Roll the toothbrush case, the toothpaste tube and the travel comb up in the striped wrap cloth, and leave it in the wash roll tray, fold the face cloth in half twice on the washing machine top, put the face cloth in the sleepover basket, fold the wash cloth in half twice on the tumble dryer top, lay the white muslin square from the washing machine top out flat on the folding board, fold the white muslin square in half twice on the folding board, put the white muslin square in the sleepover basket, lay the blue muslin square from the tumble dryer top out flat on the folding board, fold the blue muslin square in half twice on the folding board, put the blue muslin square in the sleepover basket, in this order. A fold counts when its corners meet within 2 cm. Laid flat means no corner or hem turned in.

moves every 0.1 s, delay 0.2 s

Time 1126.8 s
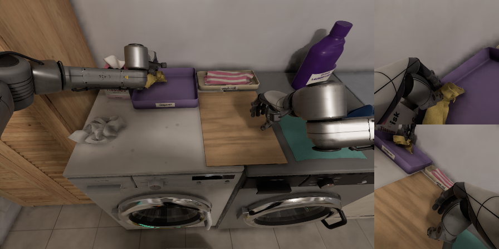C549 R561611351498600510481490598040t514523634i525579635m506578635r489579631e643538282 L463617430500596527500527404000t518455633i526439636m507439635r489445631e403554326 E500549

L513522488486500500500t501485494e523497509
L509514492490500500500t501485494
Lt501485494
Lt501485494
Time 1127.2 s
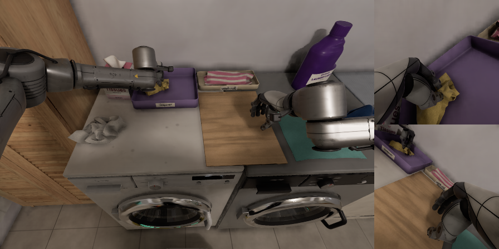C549 R560611351498599510481490598040t514523634i525579635m506578635r489579631e643538282 L468627424500600509500509400000t518455633i526439636m507439635r489445631e409554328 E500549

Lt501485494
Lt501485494
Lt501485494
L500500499t501485494
L500502498499500500500t501485494
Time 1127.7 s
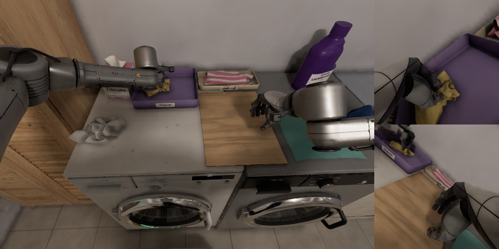C549 R561611351498599510480490598040t514523634i525579635m506578635r489579631e643538282 L469628423500600508500508400000t518455633i526439636m507439635r489445631e411553329 E500549

L501503497498500500500t501485494
L501503497497500500500t501485494
L501503497t501485494
L501503497498500500500t501485494
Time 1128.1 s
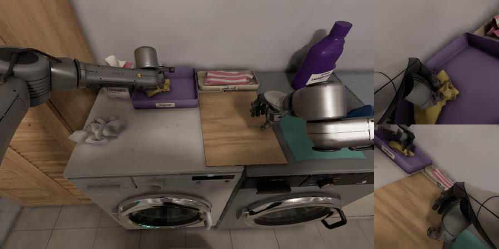C549 R561611351498600510481490598040t514523634i525579635m506578635r489579631e643538282 L469629423500600506500506400000t518455633i526439636m507439635r489445631e411554329 E500549

L501503497498500500500t501485494
Lt501485494
Lt501485494
Lt501485494
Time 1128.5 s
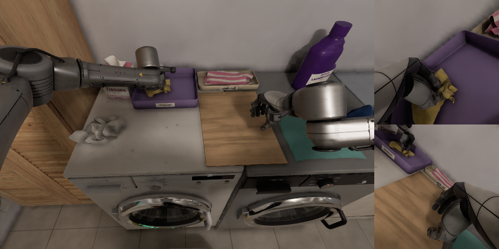C549 R560611351498599510481490598040t514523634i525579635m506578635r489579631e643538282 L470630422500600503500503400000t518455633i526439636m507439635r489445631e413554330 E500549

Lt501485494
Lt501485494
Lt501485494
L500502499t501485494
Lt501485494
Lt501485494
L499502498t501485494
Lt501485494
Lt501485494
Lt501485494
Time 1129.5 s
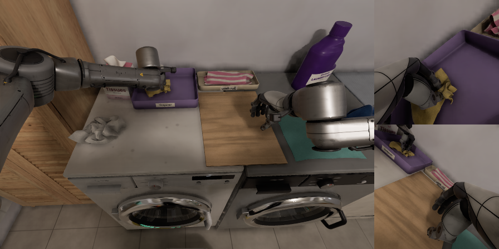C549 R560611351498599510481490598040t514523634i525579635m506578635r489579631e643538282 L470630422500600503500503400000t518455633i526439636m507439635r489445631e413554330 E500549

Lt501485494
Lt501485494
Lt501485494
Lt501485494
Lt501485494
Lt501486495i497512496
Lt500493497i498507497m500503498r500497500
L499502497t499502500i499501499m500499499r500493500
L499502497501500500500t498509501i500496500m500496500r500492500
Lt499508502i500498500m500498501r500494500
Lt498511502i500495500m500495501r500493500
L499500497r500496500
